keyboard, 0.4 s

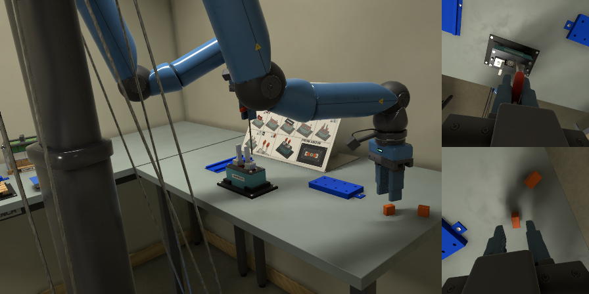R 359 381 823, 0 100 0, 24 0 -97, 34. L 61 218 1096, 1 100 0, 70 -1 -72, 16. Base. Camera 1238, -3 27 96, 99 10 0

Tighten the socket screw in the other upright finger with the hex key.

L> d6 s21 q38 x7
